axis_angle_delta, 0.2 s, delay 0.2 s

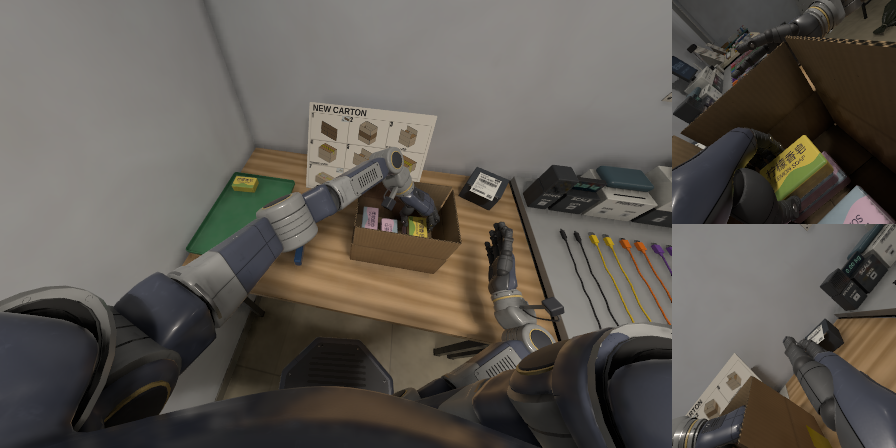R 409 -327 933, 73 68 0, 68 -73 0, 29, tips 55 104 75, 26 143 96, 5 153 102, -18 145 97, -40 123 85. L 505 -215 852, -5 -6 -100, 23 97 -7, 50, tips 15 -25 124, 21 -91 126, 4 -89 125, -13 -87 122, -27 -88 109. Base. Head 3 56. Camera 104 3 1435, 56 3 -83, 6 -100 0

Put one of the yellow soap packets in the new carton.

right position: 0.0 0.0 0.0; rotation: -0.62 -0.78 -0.03 0.1; gripper: 2.9; thumb: 0.0 0.0 0.0; index: 0.0 0.0 0.1; middle: 0.0 0.0 0.0; ring: 0.0 0.0 0.0; little: 0.0 0.0 0.0
left position: 0.0 0.1 2.9; rotation: 0.86 0.50 -0.09 0.1; gripper: 5.9; thumb: 0.0 0.5 0.0; index: 0.0 -0.5 0.1; middle: 0.0 -0.5 0.0; ring: 0.0 -0.6 0.0; little: 0.0 -0.5 -0.1
base: 0.0 0.0 0.0
